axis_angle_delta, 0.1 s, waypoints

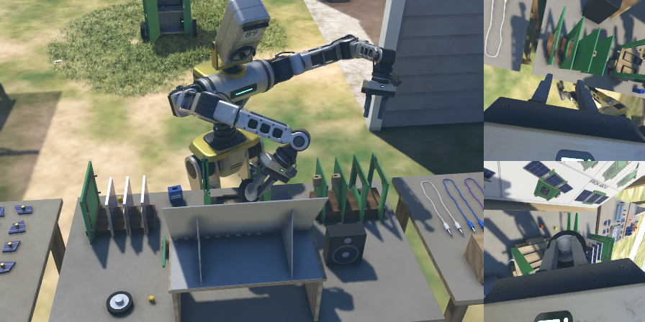R 518 -239 303, -15 -64 -75, -17 -73 66, 25. L 442 343 328, 24 -35 -91, -45 -87 21, 45. Base. Camera 1482 -959 1334, -65 45 -61, 57 82 0

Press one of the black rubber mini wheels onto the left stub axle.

right position: 1.0 2.4 0.2; rotation: 0.81 0.16 0.56 3.7; gripper: 1.3
left position: 0.0 -0.1 0.0; rotation: 0.35 0.93 -0.02 0.2
base: 0.0 0.0 0.0
